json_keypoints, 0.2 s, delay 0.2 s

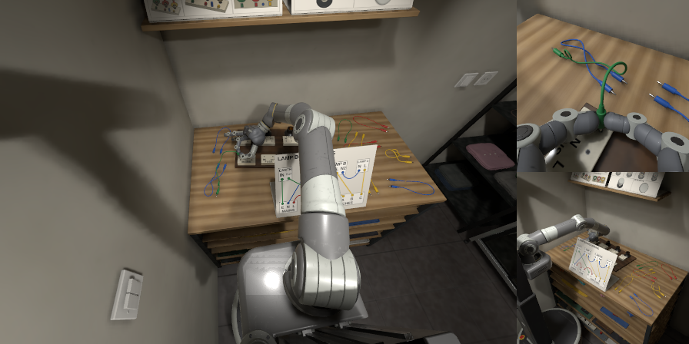R 697 135 66, -28 73 -63, 93 36 1, 5, tips 0 -17 157, 30 127 155, 0 11 160, -30 124 158. Base. Head -9 55. Camera 11 145 876, 57 -9 -82, -16 -99 0
{"arm": {"points": [729.8, 47.2, 141.7, 685.2, 130.3, 66.4, 708.2, 139.1, 66.6], "thumb": [0.0, -16.7, 156.9], "index": [30.3, 126.9, 154.8], "middle": [0.0, 11.3, 160.2], "ring": [-30.3, 123.6, 158.0]}, "base": [0.0, 0.0, 0.000], "head": [-0.163, 0.961]}

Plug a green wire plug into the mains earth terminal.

{"arm": {"points": [730.9, 42.4, 143.0, 689.8, 120.8, 61.4, 708.5, 128.0, 61.3], "thumb": [0.0, -9.6, 152.9], "index": [30.3, 127.0, 154.7], "middle": [0.0, -1.1, 152.7], "ring": [-30.3, 124.9, 156.7]}}
